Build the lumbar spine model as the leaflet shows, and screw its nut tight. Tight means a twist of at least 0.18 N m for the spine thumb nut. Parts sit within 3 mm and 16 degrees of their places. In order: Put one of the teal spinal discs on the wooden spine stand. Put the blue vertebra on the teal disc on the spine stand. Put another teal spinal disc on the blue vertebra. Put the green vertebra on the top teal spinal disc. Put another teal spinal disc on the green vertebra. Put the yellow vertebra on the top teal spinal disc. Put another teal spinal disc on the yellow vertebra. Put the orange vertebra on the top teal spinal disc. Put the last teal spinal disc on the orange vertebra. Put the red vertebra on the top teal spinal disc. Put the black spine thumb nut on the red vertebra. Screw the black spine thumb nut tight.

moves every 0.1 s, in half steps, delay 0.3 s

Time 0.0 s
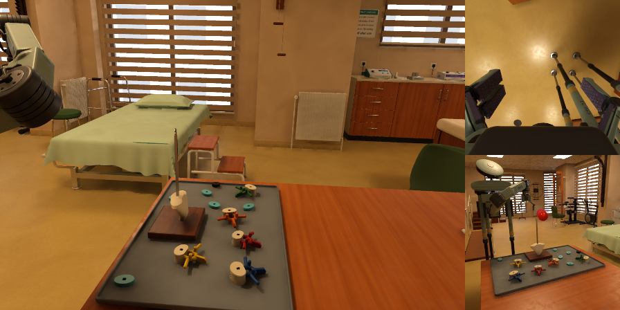C519 R355557482499600500472500404120e399530411

hold
R506502501
R515504502500500500495e496492486
R528506504500502500500e493484474
R540510508500502500492e491480470
R551516510500502500500e495492473
R562522508500504500492e497504473
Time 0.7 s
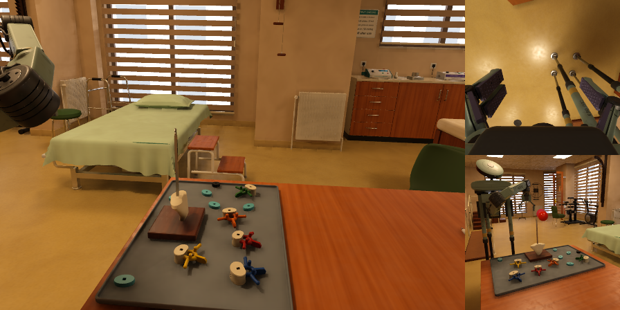C519 R357557482499600500472500404115e399530410

R568524507e499506475
R567526510502504499493e504516483
R564526512502504499500e505518490
R565526514502504499492e497496488
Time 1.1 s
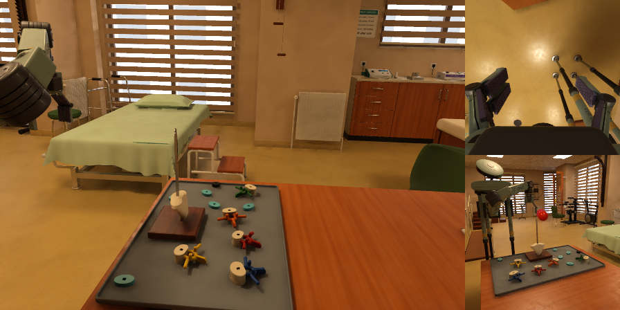C519 R369561484499600499470499405104e397528404

R567524513e494488490
R568522511501504497492e499500498
R572522509e504512502
R575522510500504500493
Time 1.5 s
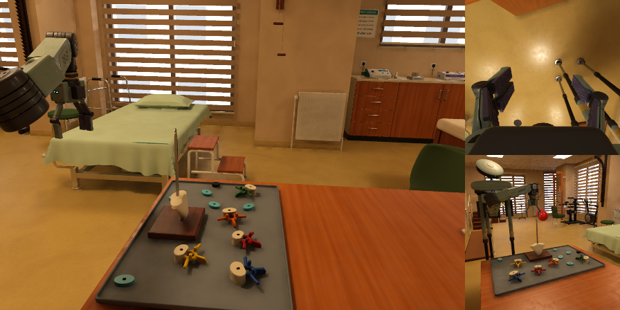C519 R384567487499600500467499406094e398530401

R575522510
R574522513501504497492
R571522515
R569524516502502499492
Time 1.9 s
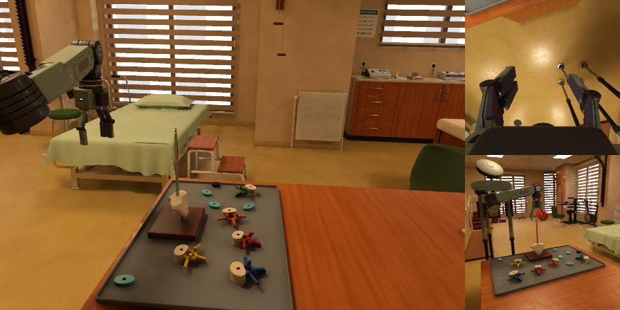C519 R400572489498600499464499407083e398531401

R569524516502504499500
R569524516501504497493
R569524516499504498500
R566524515500504500493
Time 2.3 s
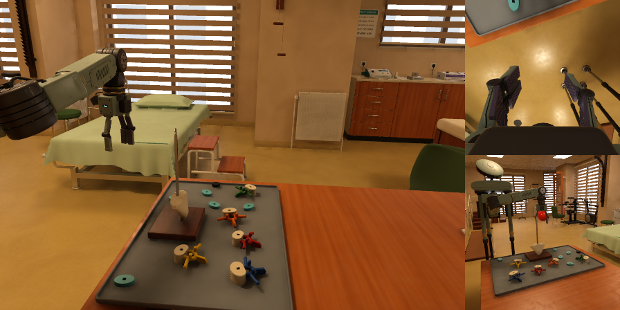C519 R415577492499600500463499407072e400535405

R567524513
R566524511501502497494
R566530511501504497500
R560536510502504499496
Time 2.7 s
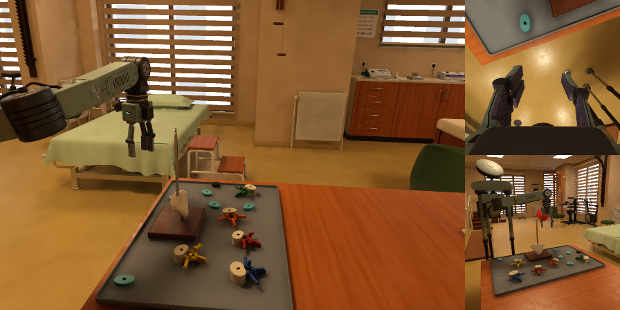C519 R430582495498600499460499408062e401538411

R558544506
R552554503
R542560502501502497500
R529558501
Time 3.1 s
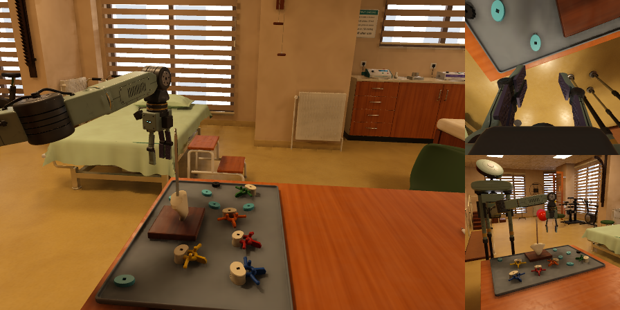C519 R444589497498600500458499409055e402542418

R519554500
R510546501
R504536500
R503524498
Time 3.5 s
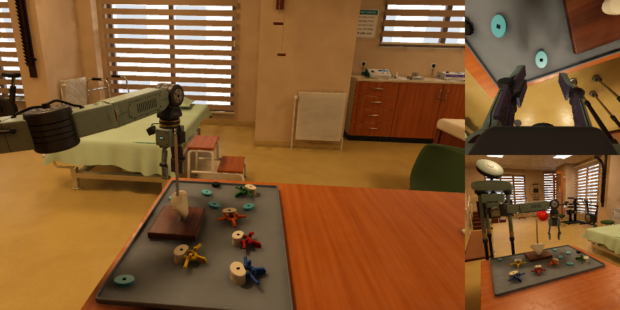C519 R453602497499600500457499410055e403548422

R503514498
R503506501
hold
hold
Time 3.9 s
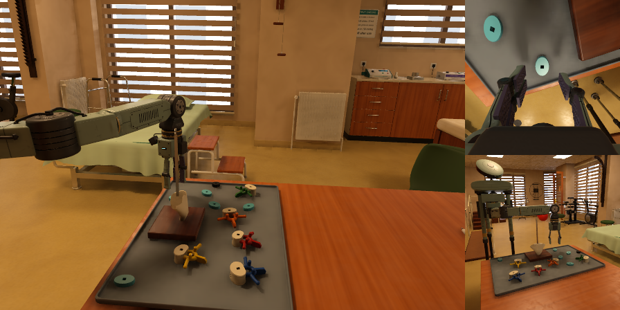C519 R454609497499600500457500410055e403552422

hold
R500506500
R501512502500500500496
R501522502
R498528501500500500493
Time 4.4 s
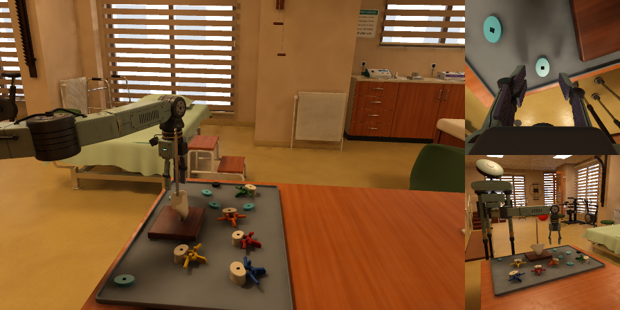C519 R454610497499600500457500410055e403553422

R499532498
R501532497
R500528500
R498524501500500500497
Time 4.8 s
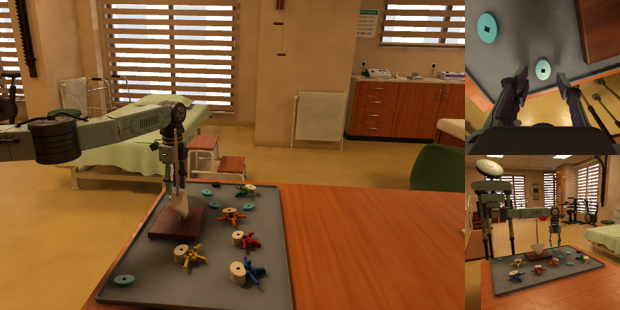C519 R454615497499600500457500410048e403555422

R498518501
R501512502
R503506501
hold
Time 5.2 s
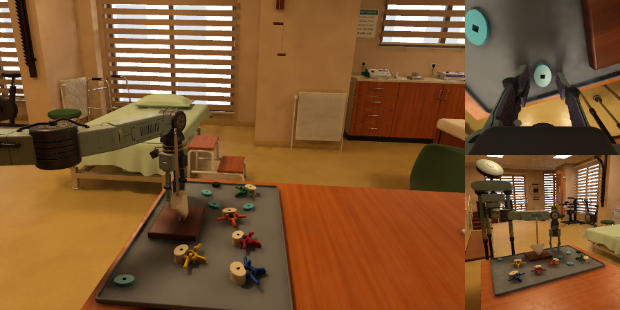C519 R454621497499600500457500410045e404558422

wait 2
R499500498500500500481
hold
R500500500
hold
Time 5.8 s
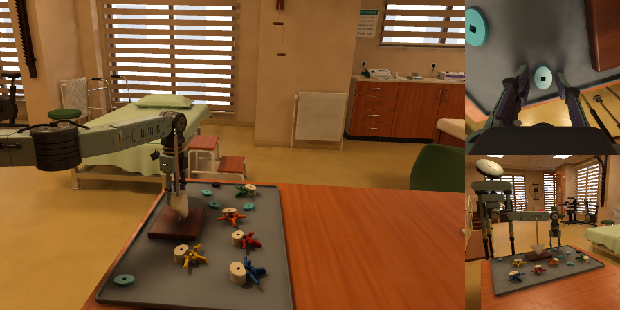C519 R454622497499600500457500410045e404559422

hold
hold
hold
hold
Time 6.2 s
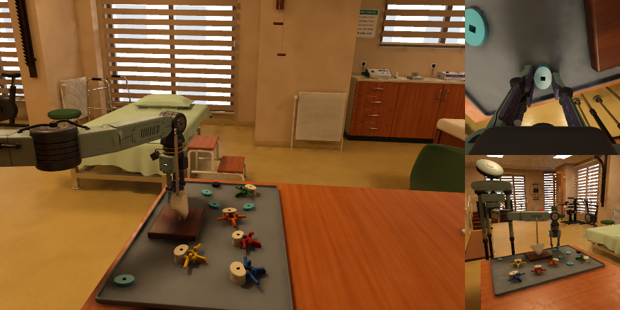C519 R454622497499600500457500410027e404559422

R500490500
R498478501
R498464501500502500500
R498452501500504500500
R497440499500512500500
R498430497500520500500
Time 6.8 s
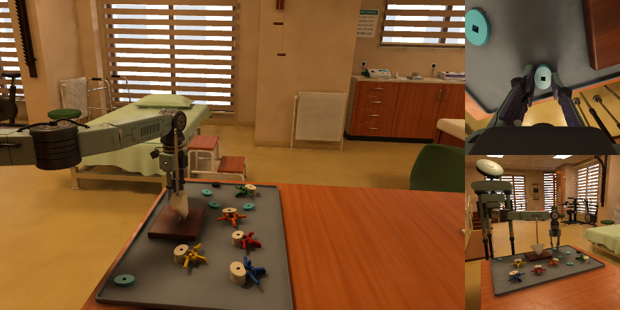C519 R454620497499600500457500410027e404558422

R500432496498526501500
R502436496500530500500
R500438496500530500500
R499442494500528500500
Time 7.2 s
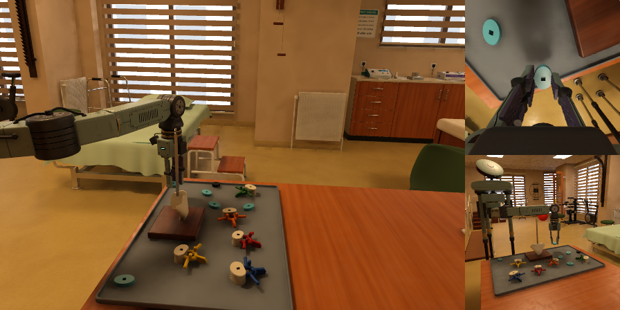C519 R453607497500600500449500414027e403551422

R498442497500530500500
R497446495498530501500
R499446491498528501500
R501444490500530500500
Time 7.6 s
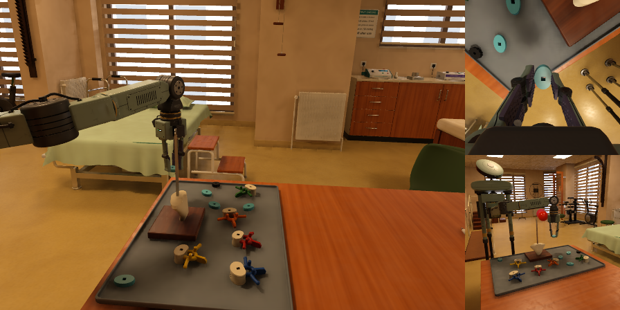C519 R453593496500600500431500427027e402544422

R500446488500530500500
R502446485500530500500
R503446482500530500500
R503446479500530500500
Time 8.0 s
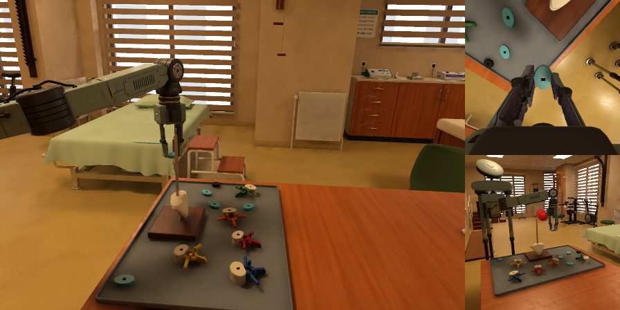C519 R453581494500600500417500445027e401538423

R503448475500528500500
R502450473500528500500
R500452474500530500500
R501454476500530500500
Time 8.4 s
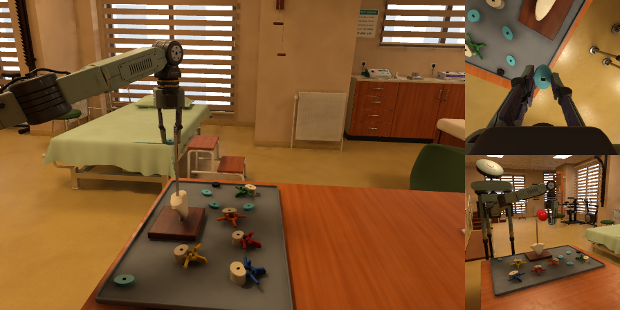C519 R454569491500600500406500466027e399532422

R501456476498528501500
R501460476498524501500
R503466482500520500500
R503470486500518500500
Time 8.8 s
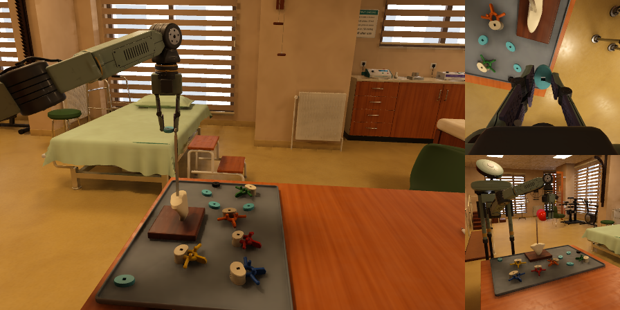C519 R454558485500600501401500487027e397526420

R503480489500514500500
R503488493500510500500
R502492496
hold
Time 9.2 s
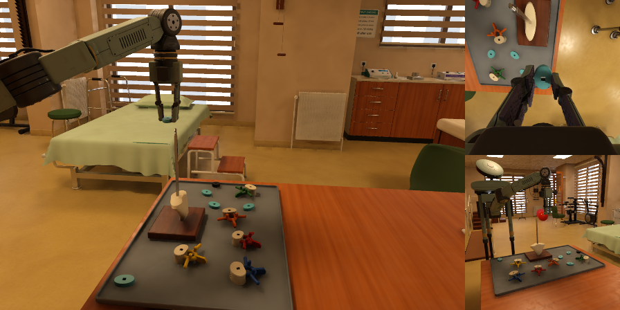C519 R454550481500600501400500504027e396522420

hold
hold
hold
R499502498
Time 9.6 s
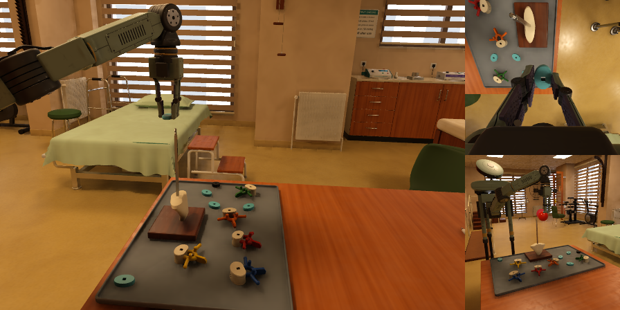C519 R455548480500600501400500508027e395521421

R496500498 B501501500
R496500498 B502502500
R494500499 B503502500
R493500497 B503502500
R492500495 B504503500
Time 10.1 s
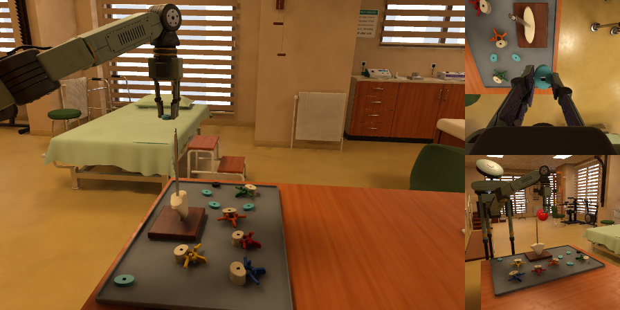C519 R455548479500600501400500508027e395521420

R491500496 B504504500
R488502496 B505504500
R487500494 B505504500
R486498492 B506505500
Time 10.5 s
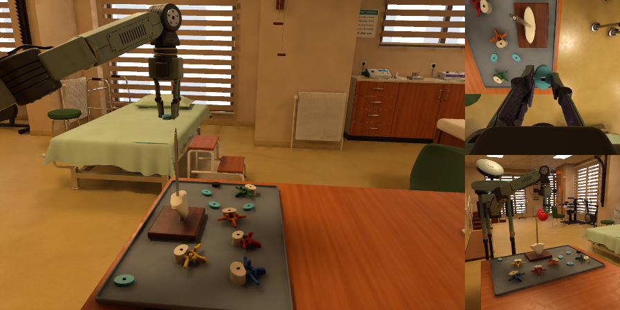C519 R455548479500600501400500508027e397521419

R485500495 B506505500
R484500493 B507506500
R483500492 B507506500
R480500491 B508507500
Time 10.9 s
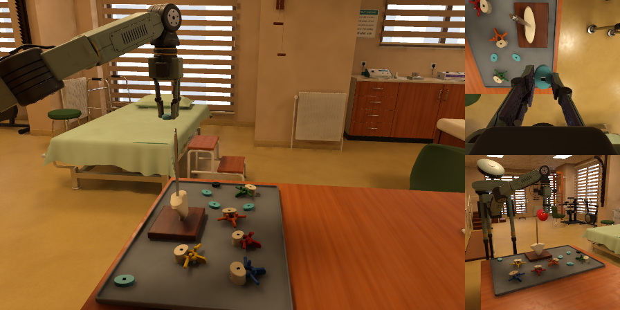C519 R455548480500600501400500508027e400521416

R479500492 B508507500
R480500491 B509507499
R480500491e501506478 B510507499
R476500489 B510508500
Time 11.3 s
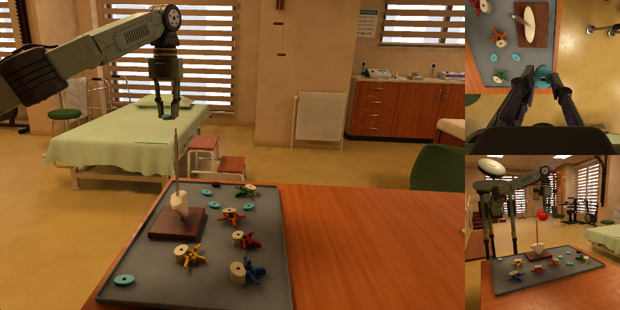C519 R454549480500600501400500508027e403520413

R475502490 B510509500
R473500491 B510509500
R475498490 B511509500
R475500487 B511509500
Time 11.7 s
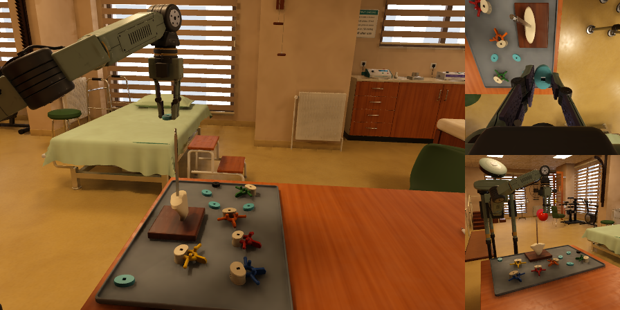C519 R455549479500600501400500508027e408521409

R472500489 B512510500
R469500489 B512510500
R471500487 B512510500
R473500486 B512510500
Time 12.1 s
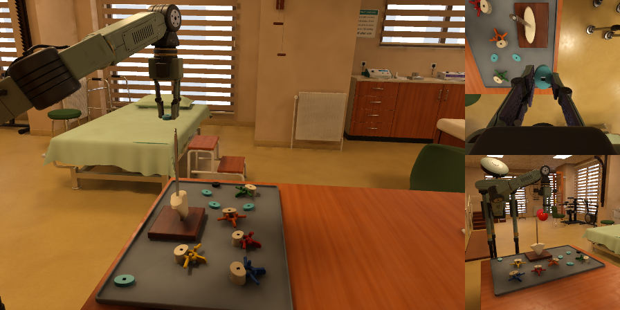C519 R455549479500600501400500508027e412520406

R469498489 B513511500
R469500489 B513511500
R470500486 B513511500
R470500486 B513510499
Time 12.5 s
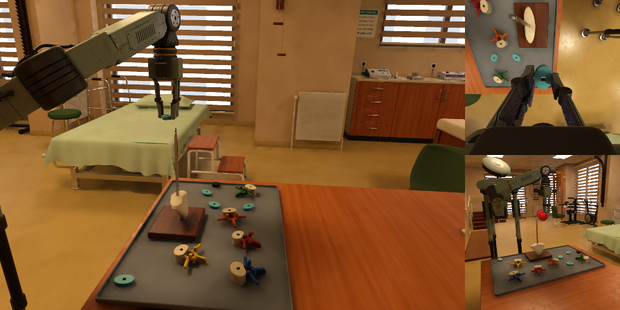C519 R455548479500600501400500509027e417520404

R468500487 B513510499
R468500487 B514511500
R471500487 B513511500
R468500487 B513511500
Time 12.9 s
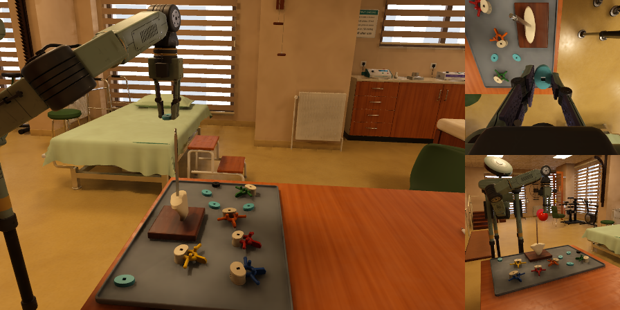C519 R455549479500600501400500509027e422519401

R465498486 B514511500
R468500487 B514511500
R470502486 B513511500
R469500489 B513511500
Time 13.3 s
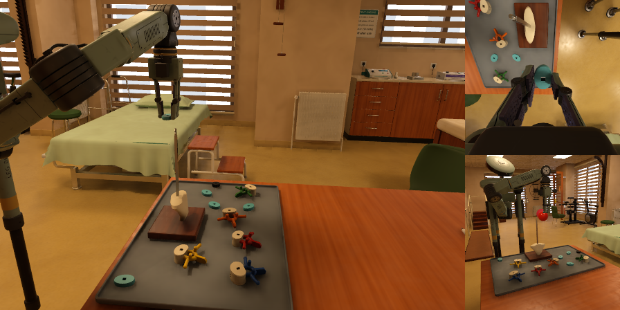C519 R455548479500600501400500509027e426519399

R468498487 B513511500
R471500487 B513511499
R471500487 B513511499
R468498487 B513511500
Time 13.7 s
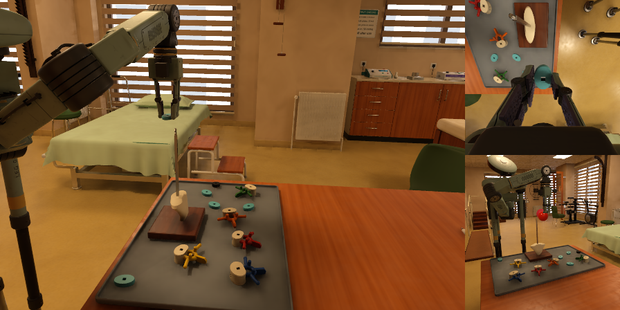C519 R455548480500600501400500509027e431519398

R471500487 B512510500
R472500489 B512509500
R472500489 B512509500
R472500489 B511510500
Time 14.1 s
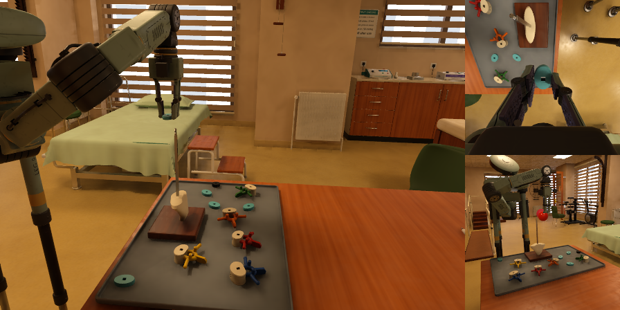C519 R455548479500600501400500509027e436518396

R475500490 B511510500
R475500490 B511509500
R475500490 B510508500
R475500490 B510508500
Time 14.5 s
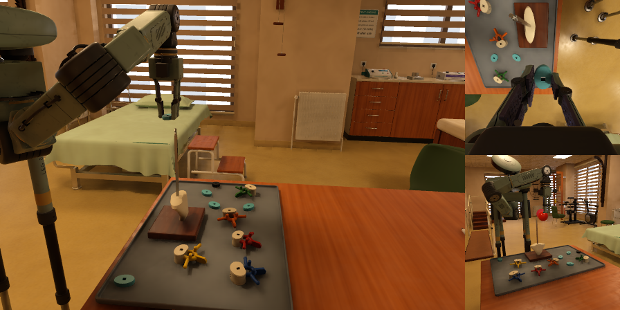C519 R455549480500600501400500509027e440518396

R478500490 B510508500
R479500489 B510508500
R479500489 B509508500
R479498492 B508507499
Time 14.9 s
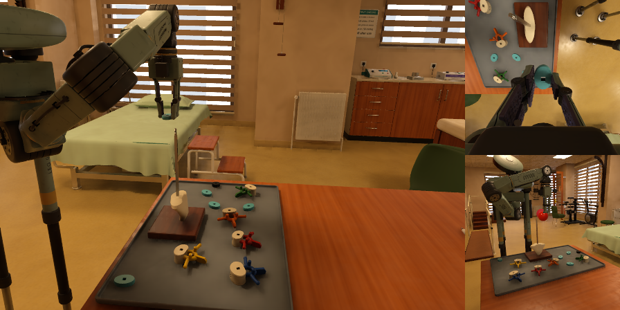C519 R455548480500600501400500509027e443518395

R481500493 B507506499
R483500492 B507506500
R484500493 B507506500
R485500495 B507505500
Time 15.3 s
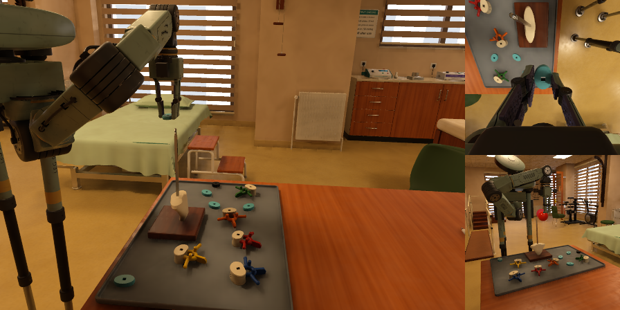C519 R455548480500600501400500509027e446518395

R484500493 B506505500
R487500494 B505505500
R489500497 B505504500
R491500496 B504503500
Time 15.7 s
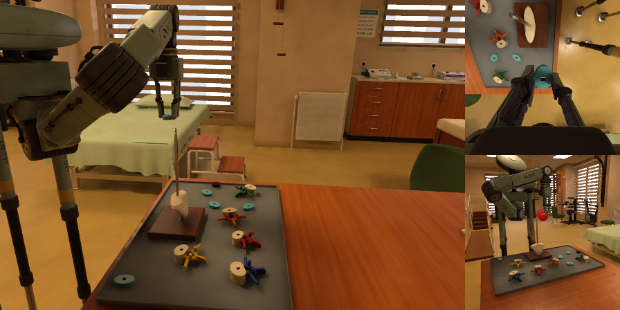C519 R455548480500600501400500509027e448518395

R492500495 B504503500
R493500497 B503502500
R494500499 B502502500
R496500498 B502501500
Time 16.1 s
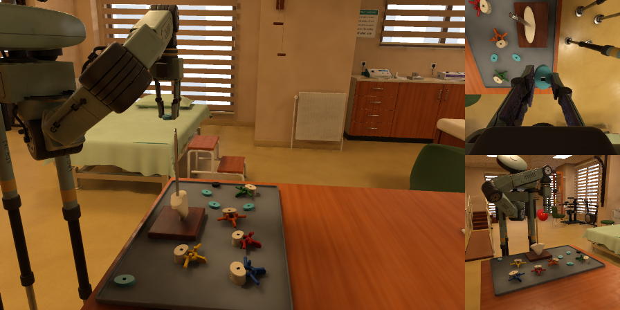C519 R455549480500600501400500509027e450518395

B501501500
R499500498
hold
hold
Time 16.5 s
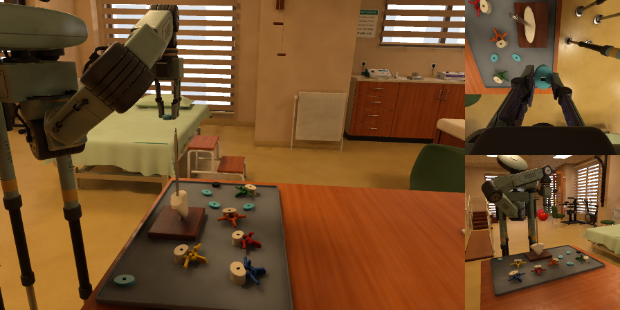C519 R455549480500600501400500509027e451518394

hold
hold
hold
R502498496
R507498489
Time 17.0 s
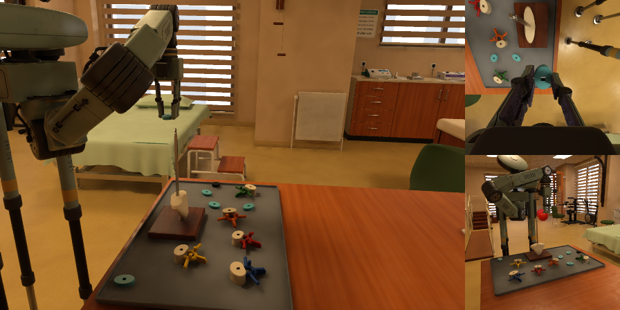C519 R455549480500600501400500509027e450518394

R510498482
R514500477
R518500472
R521500466
R523500465
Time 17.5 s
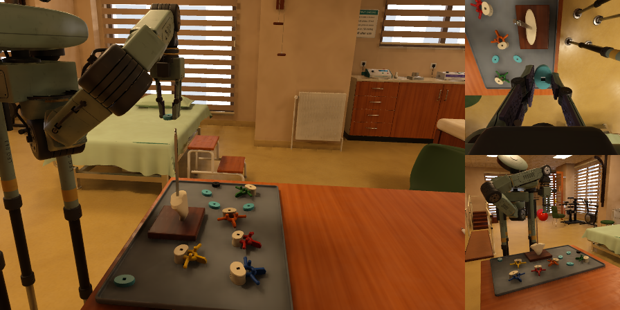C519 R456548477500600501400500509027e450519393

R520500468e479504478
R518500472e471490480
R513498480e474488485
R509500485e485494491
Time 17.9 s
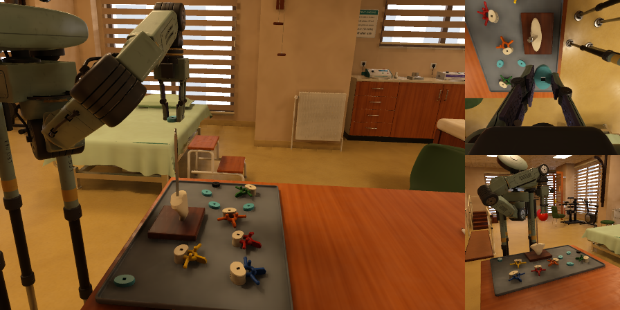C519 R460548470500600501400499509027e448523388

R505502490
hold
R502500499
hold
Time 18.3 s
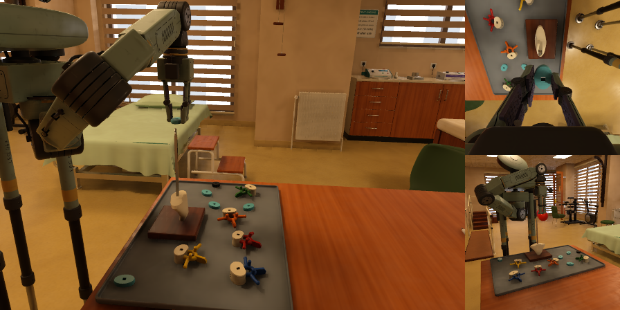C519 R464548466500600501400499509027e443522385

hold
R500500496
R499500491
R499500487
R498500482
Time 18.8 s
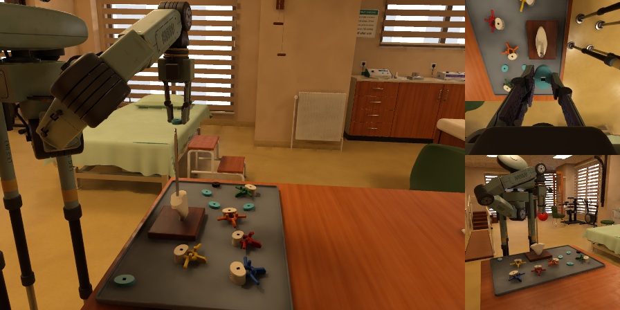C519 R464548465500600501400500509027e443522384

R501500478e483504485
R501500476e475498483
R501500478e472492485
R499502484e474490488
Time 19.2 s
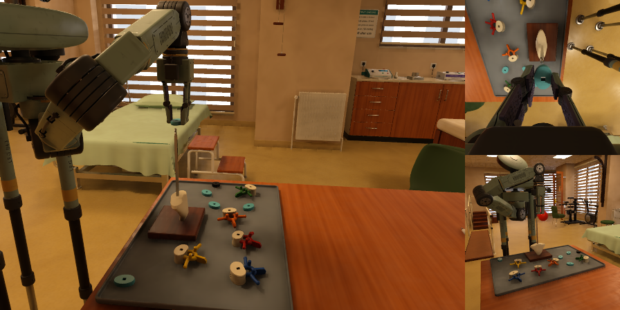C519 R464548462500600501400500509027e441523382

R498502489e485496491
R499502494e494502494
R501502497e499502498
hold
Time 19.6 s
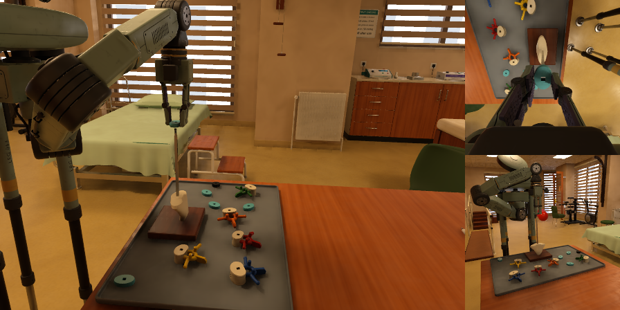C519 R464549458500600501400500509027e436522379

hold
hold
R500504500
R501508502
R500510500
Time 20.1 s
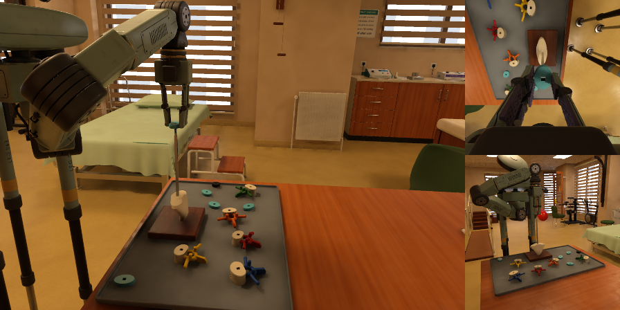C519 R464549457500600501400500509027e435523378

R500512500500498500500
R500512500
R500512500
R502510499
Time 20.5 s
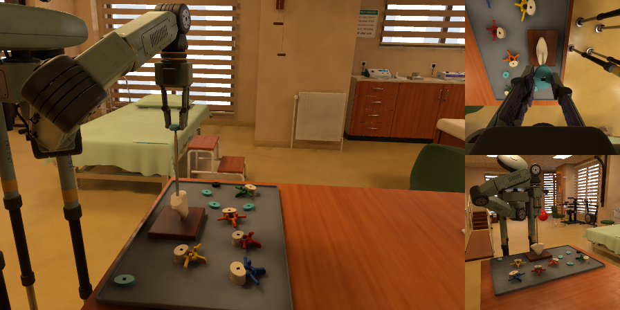C519 R464551457500600501400500509027e435523378

R502508499
R500504500
hold
hold
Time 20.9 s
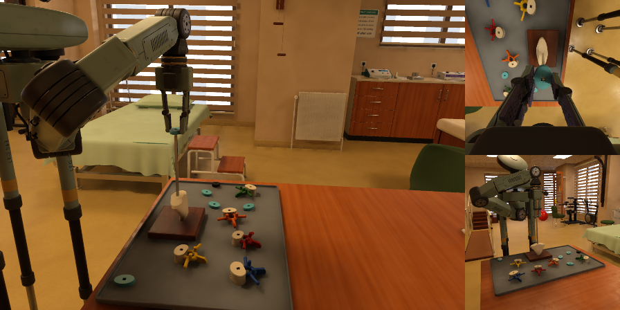C519 R464553457500600501400500508027e435525377

R497500499
hold
R497502499
R500504500
R500504500
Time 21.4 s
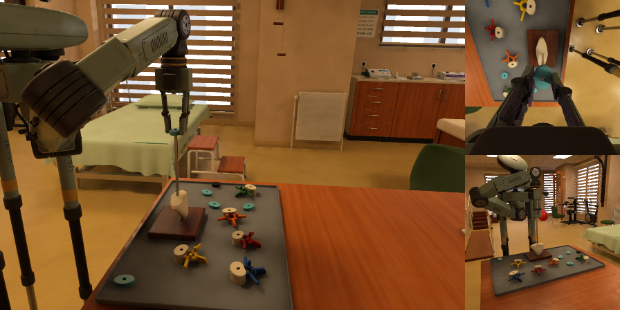C519 R464554457500600501400500508027e435525377

R500504500
R501504497
R501504497
R499504498
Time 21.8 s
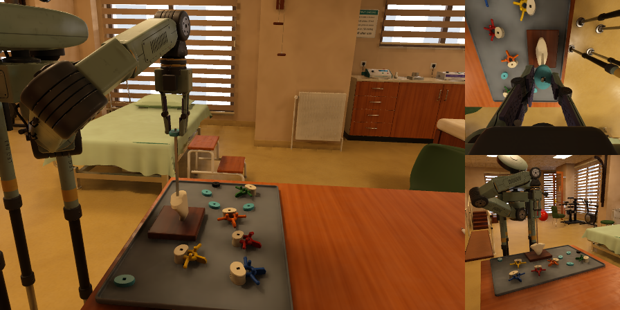C519 R464554457500600501400500508027e435525377

R499506498
R500506500
hold
hold
